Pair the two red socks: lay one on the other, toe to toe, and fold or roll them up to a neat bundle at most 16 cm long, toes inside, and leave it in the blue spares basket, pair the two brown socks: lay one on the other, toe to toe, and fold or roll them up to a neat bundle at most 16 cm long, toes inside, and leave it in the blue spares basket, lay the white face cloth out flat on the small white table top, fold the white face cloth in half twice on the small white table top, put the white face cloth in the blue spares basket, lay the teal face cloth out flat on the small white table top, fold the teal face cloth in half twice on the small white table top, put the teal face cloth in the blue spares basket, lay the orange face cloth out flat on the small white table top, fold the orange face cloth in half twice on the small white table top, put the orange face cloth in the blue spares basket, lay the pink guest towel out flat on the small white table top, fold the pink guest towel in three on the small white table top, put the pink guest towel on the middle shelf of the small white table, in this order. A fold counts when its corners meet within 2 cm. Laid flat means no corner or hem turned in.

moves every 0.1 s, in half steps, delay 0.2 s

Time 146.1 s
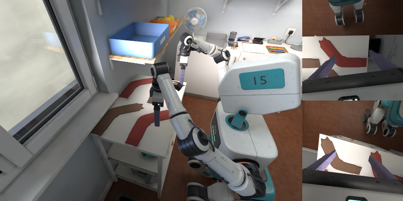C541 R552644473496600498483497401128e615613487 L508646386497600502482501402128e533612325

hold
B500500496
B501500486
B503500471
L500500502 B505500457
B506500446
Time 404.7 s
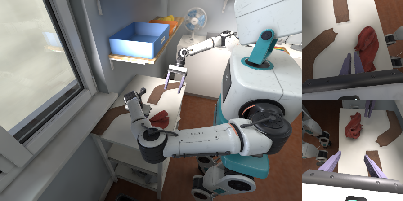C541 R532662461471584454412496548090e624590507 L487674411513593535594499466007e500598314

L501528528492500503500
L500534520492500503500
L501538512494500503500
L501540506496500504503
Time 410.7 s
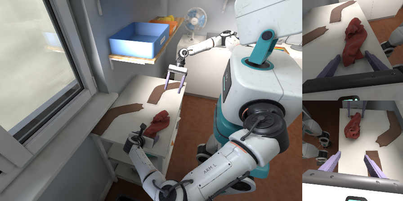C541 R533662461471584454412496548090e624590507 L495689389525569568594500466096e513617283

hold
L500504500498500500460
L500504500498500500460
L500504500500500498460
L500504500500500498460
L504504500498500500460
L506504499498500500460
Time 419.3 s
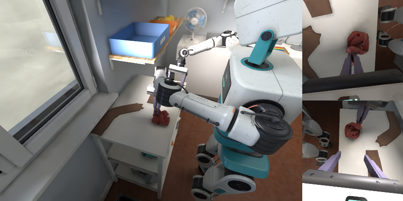C541 R533662463470583453412496548090e625591506 L506673418489596473594501465009e515588362

R508502517494500501500 L518510524504500498500
R506500515496500502500 L516516522504500498500
R505500511496500502500 L514522520504500498500
R503500506 L511520513504500498500
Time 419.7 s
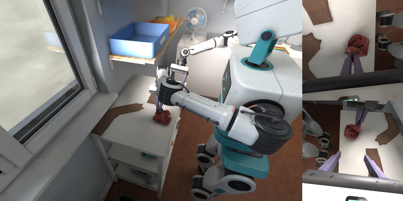C541 R536662467468580449412496548090e628591506 L510675423490597476594501466009e517590365

L505512507
R502500500 L502506502
hold
hold
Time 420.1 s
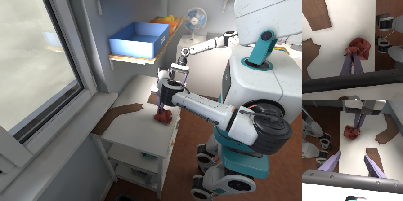C541 R536662468468579448412496548090e629591506 L512679426491597478594501466009e518593366

hold
R498500500 L496486496502500498500
R498500498 L491472489504500498500
R496500496 L486462482506498499500
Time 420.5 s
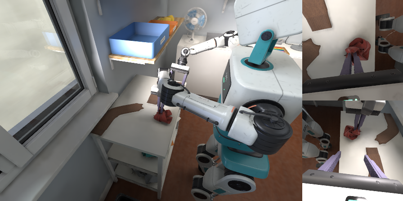C541 R537662468468579448412496548090e630591506 L512679426491597479594501465009e518593366

R495500491 L486456478511498495500
R491500489502498500500 L485456472515500494500
R488498485504496498500 L484460466519500492500
R486498478506494497500e475496503 L484464464523500490500
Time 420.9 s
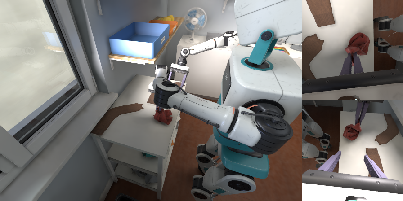C541 R536662467468579448412496548090e629591506 L509670422493599485594501466009e512587359

R487498474509494495500e472494503 L484466462525500491500
R487498472511494495500e468496503 L484472458525500489500
R487498470510492497500e466494502 L485482456525500489500
R487500472508494497500e468496501 L483494452523500490500
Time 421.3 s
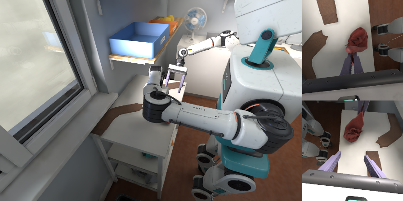C541 R533662462472583451410496544090e624590507 L506662414500600504594502466009e503582338

R487500474506494497500 L479504451521500490500
R485502472506494497500 L479510453521500490500
R483504470506496497500 L481516456519500492500
R483504468506496497500 L483518456519500492500
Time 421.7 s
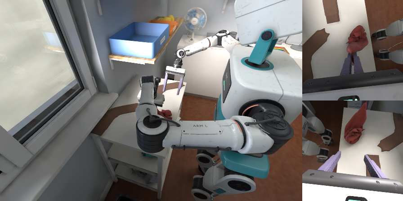C541 R530662456477586455408496539090e616590507 L501661404507597521594500466009e499586316

R483504468506496499500 L484520458519500492500
R485504468506496499500 L484522458517500494500
R487504472506496499500 L482526458515500494500
R487504474504496498500 L484532460515500494500
